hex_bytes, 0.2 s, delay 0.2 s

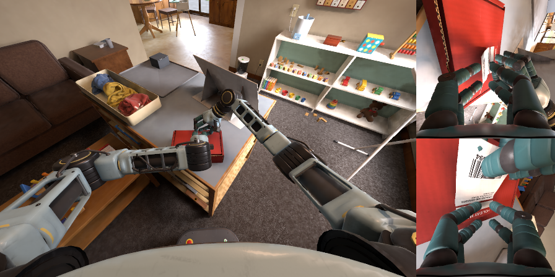R -45 506 428, -61 79 -8, -78 -62 -10, 12, tips 18 -14 131, 19 14 131, -19 14 131, -19 -14 131. L -35 480 345, -4 70 71, -3 -71 70, 13, tips 18 14 131, 19 -15 131, -19 -14 131, -19 13 131. Base. Head -3 53. Camera 1418, 0 80 60, 100 0 0

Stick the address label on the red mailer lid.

800800800800800800D9E8008008008008008008008008008008008008587AB73F800800800E6680080080080080080080080C7F9800800800800800800800800
